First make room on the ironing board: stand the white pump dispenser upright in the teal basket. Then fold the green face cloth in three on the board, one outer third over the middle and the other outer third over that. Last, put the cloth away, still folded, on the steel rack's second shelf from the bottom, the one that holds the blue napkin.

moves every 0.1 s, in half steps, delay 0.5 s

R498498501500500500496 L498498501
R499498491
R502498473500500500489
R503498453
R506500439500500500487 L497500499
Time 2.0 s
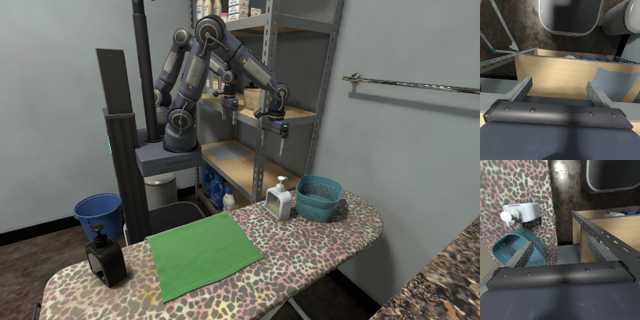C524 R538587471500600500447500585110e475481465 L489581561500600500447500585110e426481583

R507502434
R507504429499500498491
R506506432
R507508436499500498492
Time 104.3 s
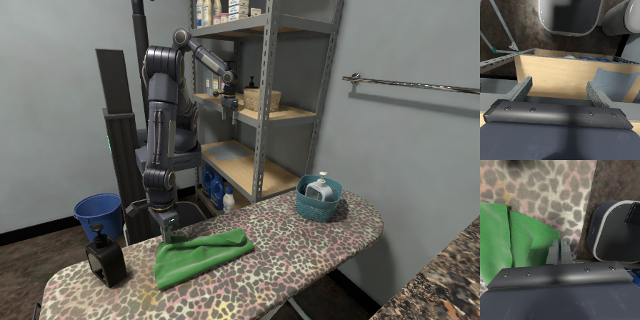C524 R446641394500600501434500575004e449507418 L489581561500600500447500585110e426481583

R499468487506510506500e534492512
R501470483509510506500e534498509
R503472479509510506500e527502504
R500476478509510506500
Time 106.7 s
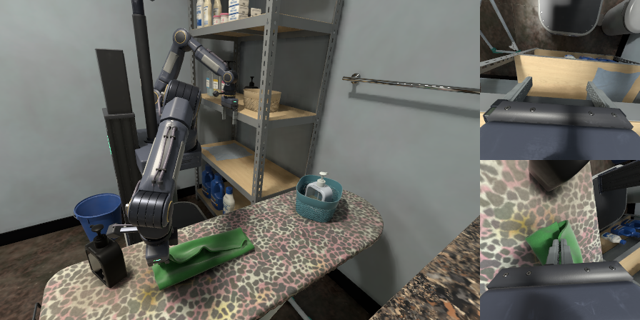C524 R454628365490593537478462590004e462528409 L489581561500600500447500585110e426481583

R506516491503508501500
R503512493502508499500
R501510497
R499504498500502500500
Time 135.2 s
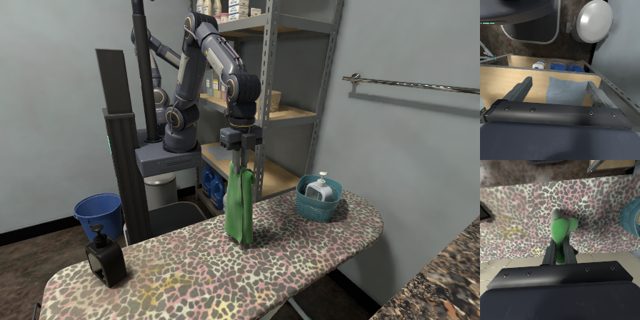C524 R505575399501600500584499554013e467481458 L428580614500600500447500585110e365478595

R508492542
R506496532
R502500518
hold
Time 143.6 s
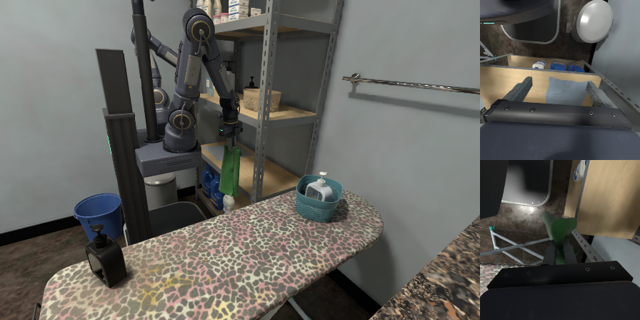C524 R494601505507599507570490571013e465478464 L428580614500600500447500585110e365478595

R473502551
R471502552503494498500
R471500554503494498500
R472500553503494498500
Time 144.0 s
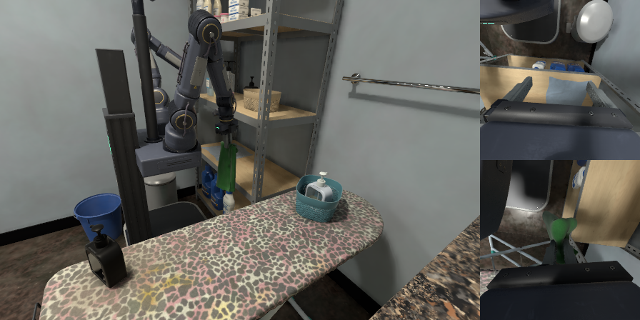C524 R489602515508599508567488573013e470479467 L428580614500600500447500585110e365478595

R471500552502494499500e526508540
R471498552502494499500
R471496552503494498500
R468496554503494498500
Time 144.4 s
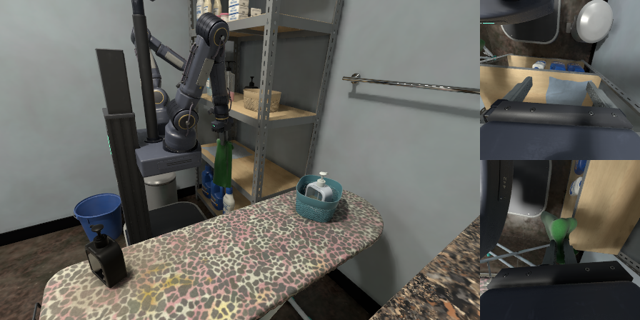C524 R483602527509599510564486576013e477480476 L428580614500600500447500585110e365478595

R466498555502494499500
R466498555502494499500
R467500552503494498500
R471500547503494498500
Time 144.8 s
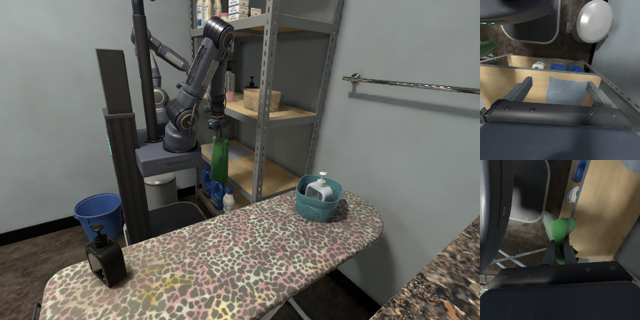C524 R478602537509599511561485578013e480481483 L428580614500600500447500585110e365478595

R474498545
R479498537502496499500
R481498526502496499500e503506524
R490498514
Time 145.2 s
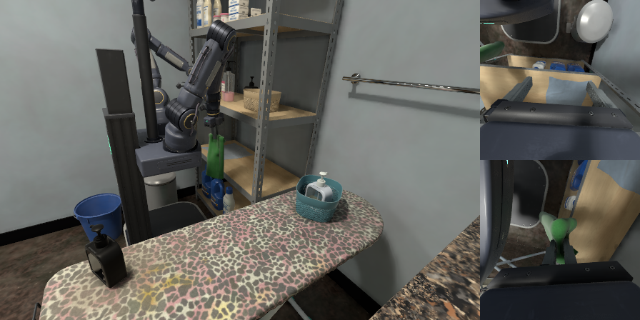C524 R471602549510599513558484580013e482482494 L428580614500600500447500585110e365478595

hold
hold
hold
hold
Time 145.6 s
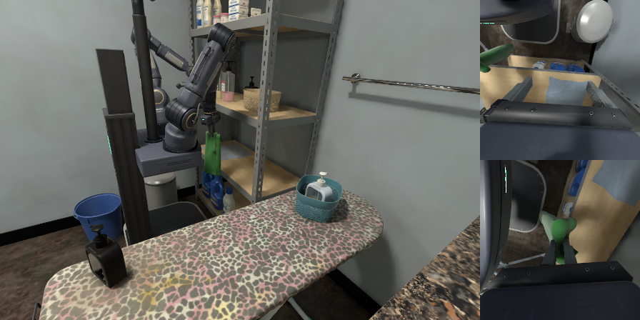C524 R466602557510598514556483581013e481483503 L428580614500600500447500585110e365478595

hold
hold
R501498497
hold
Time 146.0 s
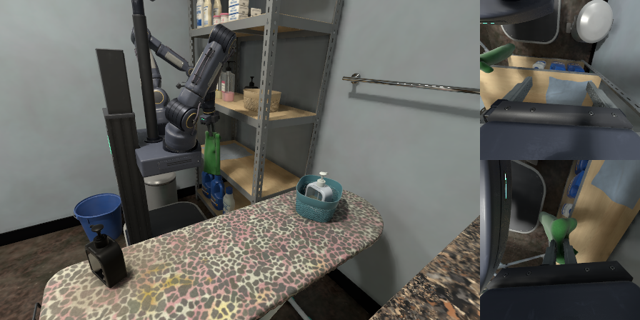C524 R465602559510598514556482581013e482484505 L428580614500600500447500585110e365478595

hold
hold
hold
hold
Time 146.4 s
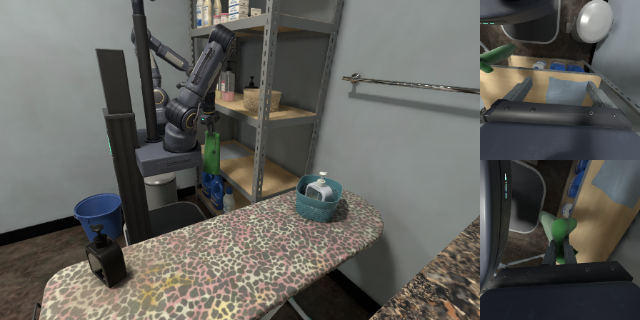C524 R465602559510598514556482581013e482484505 L428580614500600500447500585110e365478595

hold
hold
hold
hold
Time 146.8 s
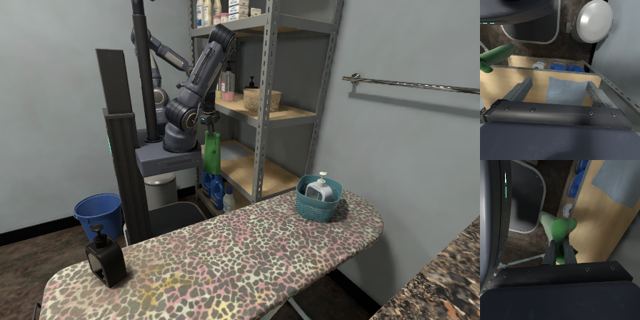C524 R465602559510598514556482581013e482484505 L428580614500600500447500585110e365478595

hold
L499502498
R499498498e499504491 L499506498e500508500
Re496510483 L499512498e500516500
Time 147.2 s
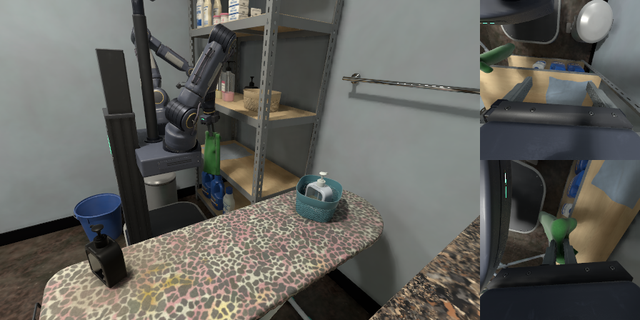C524 R465602559510598514556482581013e482484505 L428580614500600500447500585110e365478595

Re496514479 L499516498e497520499
Re496514479 L499518498e498522501
Re494518475 L499524498e500524500
Re492520472 L499528498e500528500
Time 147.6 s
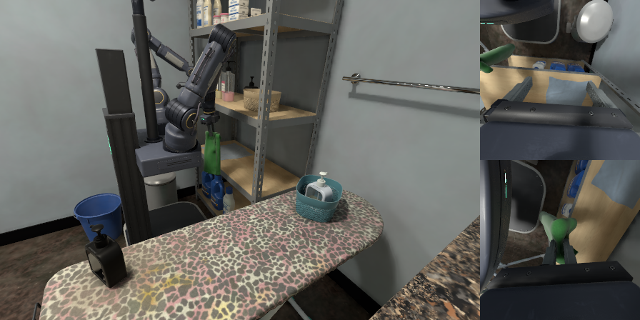C524 R465602559510598514556482581013e482484505 L428580614500600500447500585110e365478595

R499498498e492524469 L499532498e500534500
Re491526468 L499532498e497536499
Re488530467 L499536498e499540498
R499498498e487532465 L499538498e499542498
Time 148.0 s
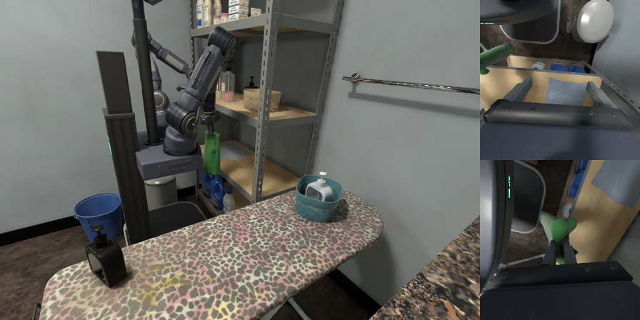C524 R465602558510598514556482581013e481486501 L428584614500600500447500585110e365482595

Re486536466 L499542498e500544500
Re486536466 L499544498e500544500
Re485536469 L499544498e501544502
Re484536472 L499544498e501542502
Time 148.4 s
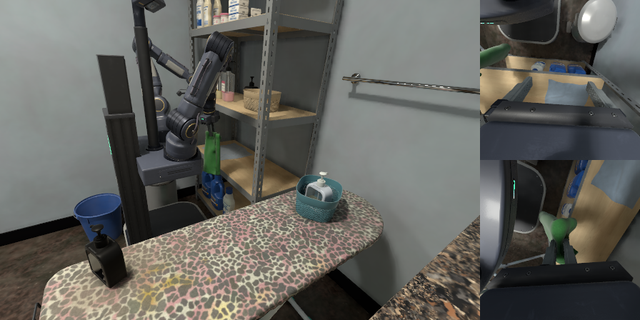C524 R465602558510598514556482581013e479493494 L428592614500600500447500585110e365491595

Re486536474 L499546498e503542501
Re484538475 L499548498e504542500
Re485538476 L499546498e503544501
Re486540478 L499544498e500544500
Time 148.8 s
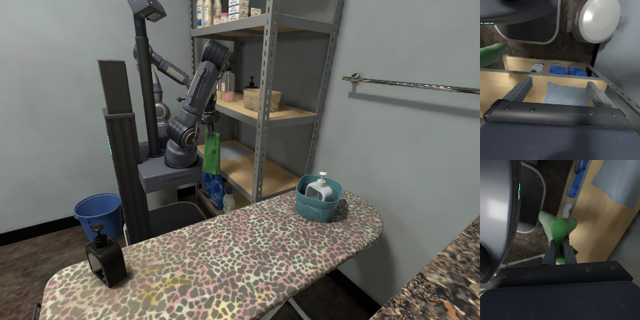C524 R465601558510598515556482581013e476500487 L428602614500600500447500585110e365500595

Re487540480 L499540498e500544500
Re485540481 L499540498e497544499
Re486542483 L499538498e497544499
Re488540484 L500534500e494544499
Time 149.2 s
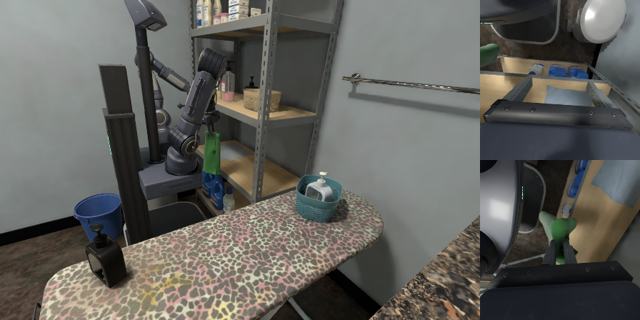C524 R465601558510598514556482581013e473508481 L428612614500600500447500585110e366509595

Re489540486 L500532500e494542499
Re491534489 L499530498e496536500
R499500498e495526492 L499524498e498526501
Re497520495 L499522498e503520501
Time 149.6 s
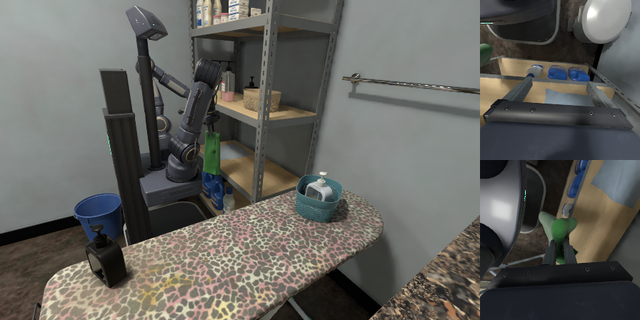C524 R465601558510598515556482581013e470517477 L428620614500600500447500585110e366518595

Re497518495 L500518500e502518499
L499514498e500514500
L499508498e500510500
hold
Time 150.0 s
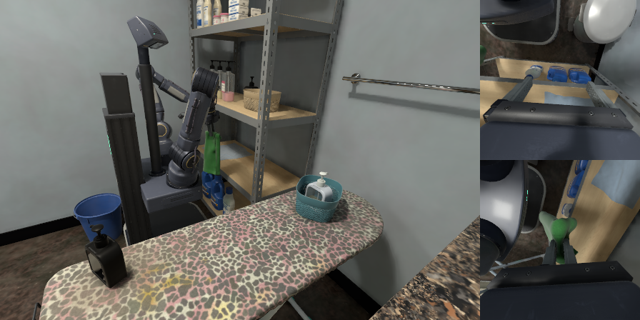C524 R465601558510598515556482581013e468524475 L428626614500600500447500585110e365525595

hold
hold
hold
R500502500
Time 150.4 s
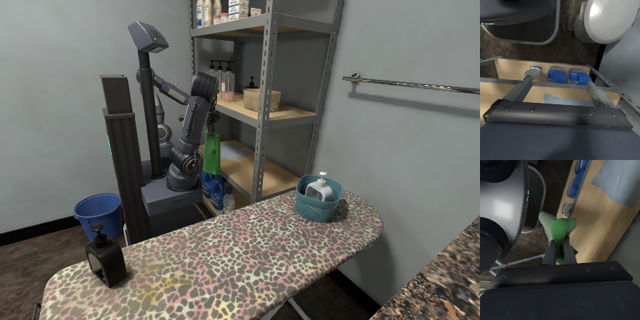C524 R465601558510598514556482581013e468526474 L428629614500600500447500585110e365528595

R500508500e500506500 L500506500e501506502
R499516498e499516498 L500516500e501516502
R499526498e499528498 L499528498e500528500
R499536498e499538498 L499536498e500536500
R500546500e500542500 L499546498e504542500
R499554498e501544502 L500554500e510542501
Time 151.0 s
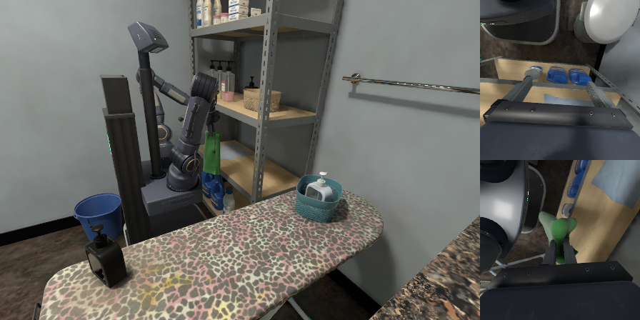C524 R465602558510598514556482581013e468527474 L428630614500600500447500585110e365528595

R499548498e501544502 L500550500e506542501
R500544500e500544500 L499544498e500544500
R500540500e499544498 L499540498e497544499
R499542498e500544500 L499542498e498544501
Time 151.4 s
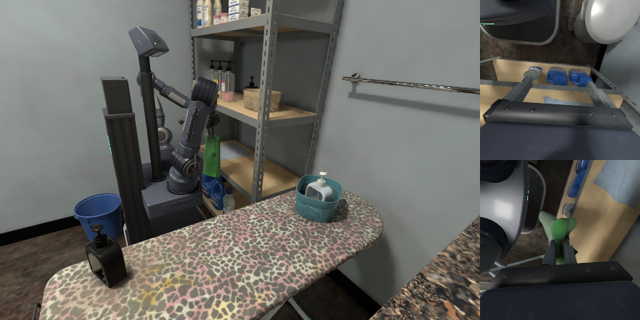C524 R465607558510598514556482581013e468532474 L428635614500600500447500585110e365533595

R499544498e500544500 L500542500e501544502
R499544498e500542500 L500542500e503542501
R500542500e500542500 L499542498e500542500
R500538500e499542498 L499538498e497542499
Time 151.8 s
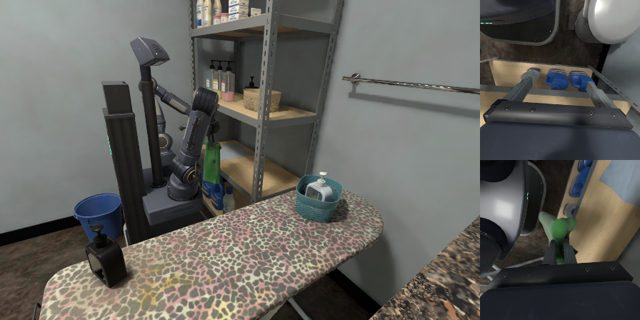C524 R465619558510598514556482581013e468543475 L428647614500600500447500585110e366544595

R499540498e499542498 L499540498e499542498
R499542498e499542498 L500542500e502542499
R499542498e500542500 L500544500e501542502
R500542500e500544500 L500542500e500544500
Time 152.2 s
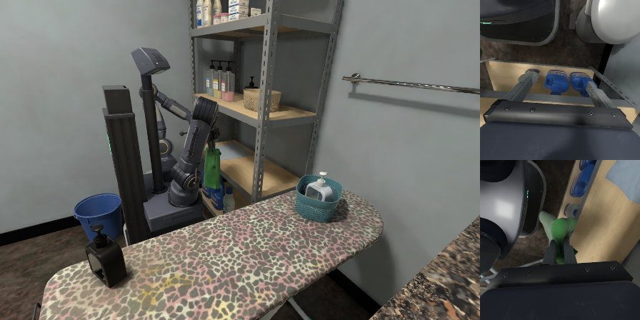C524 R465628558510598514556482581013e468552475 L428656614500600500447500585110e367553595

R500538500e499542498 L499538498e497544499
R499540498e499544498 L499540498e497544499
R499540498e499544498 L499540498e500544500
R499542498e500544500 L500542500e500544500
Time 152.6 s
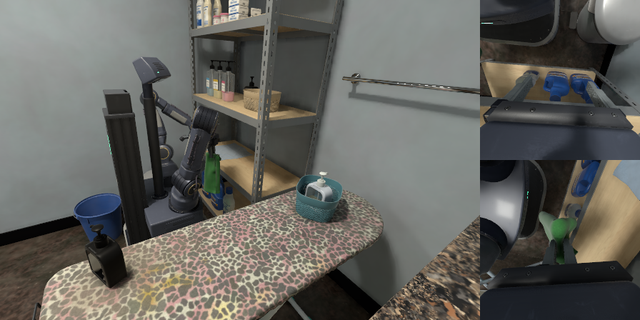C524 R465635558510598514556482581013e468559475 L428663614500600500447500585110e367560595

R498540501e500544500 L500540500e498544501
R500534500e499544498 L500534500e494546499
R500522500e498534497 L499524498e492538498
R499512498e498520497 L499512498e494520499
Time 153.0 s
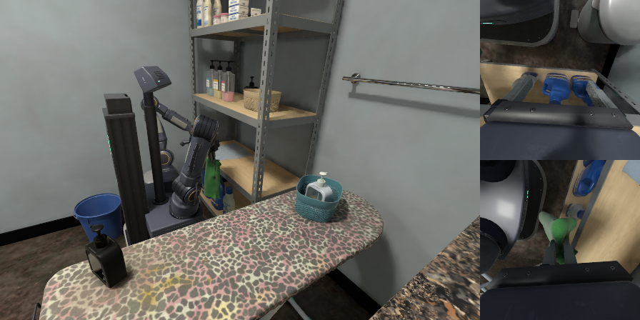C524 R465645558510598514556482581013e468570475 L428673614500600500447500585110e366571595

hold
hold
hold
hold
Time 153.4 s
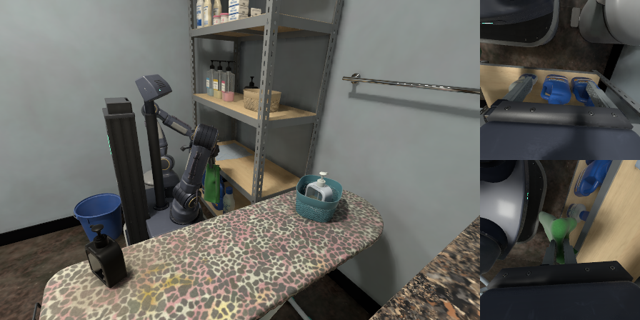C524 R465653558510598514556482581013e468579474 L428681614500600500447500585110e365580595

hold
hold
hold
R505500504502502499500
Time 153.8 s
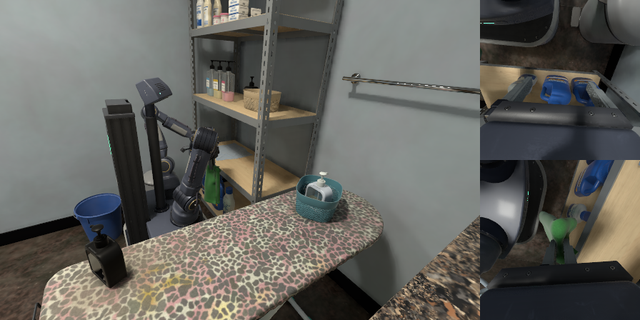C524 R465654558510598514556482581013e468579474 L428682614500600500447500585110e365581595

R512500507503506498500
R516500511504512495500
R519500514506516494500
R522500517506518494500
R527498516507520493500
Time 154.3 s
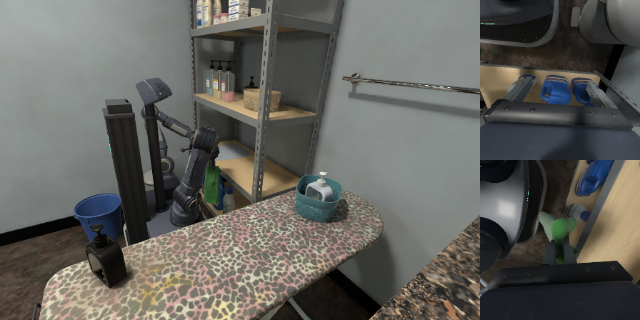C524 R466654559511598515556482581013e468579474 L428682614500600500447500585110e365581595

R528498518507522493500
R528498518508524495500
R530502517507520493500
R531502518507518493500
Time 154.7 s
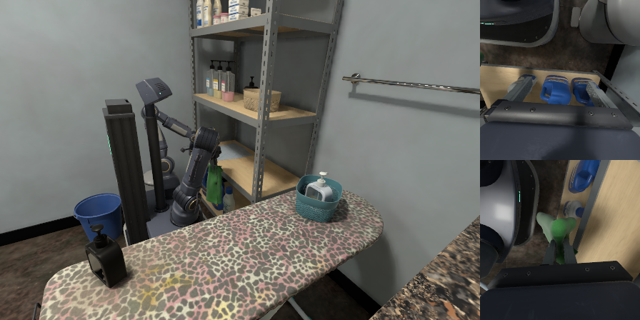C524 R469654561515598516563478575013e469579476 L428682614500600500447500585110e365581595

R531502518506514494500
R532500520506512494500
R532500520505510492500
R532502520505510492500
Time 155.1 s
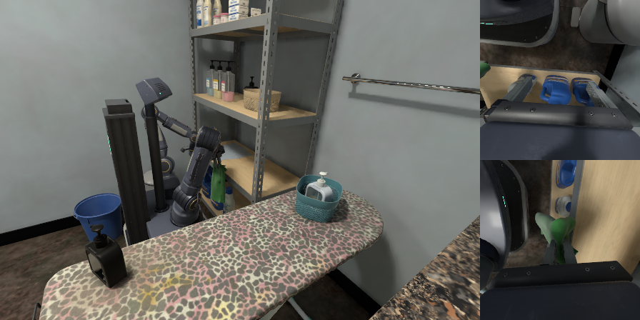C524 R476655565522596518573472562013e470579479 L428682614500600500447500585110e365581595

R532502520506508494500
R533500519506508494500
R535500518504506495500
R533498519
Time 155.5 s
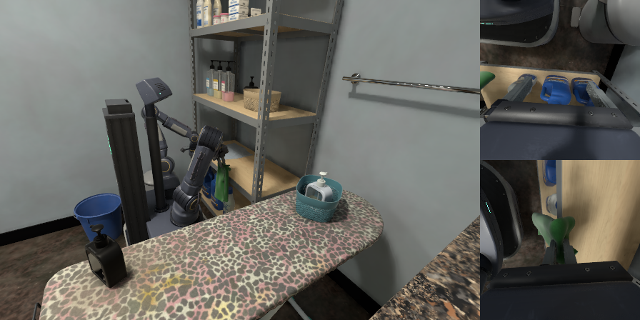C524 R481655569527594519577467555013e472580482 L428682614500600500447500585110e365581595

R533498519
R532500520
R532500520502500496500
R532500520
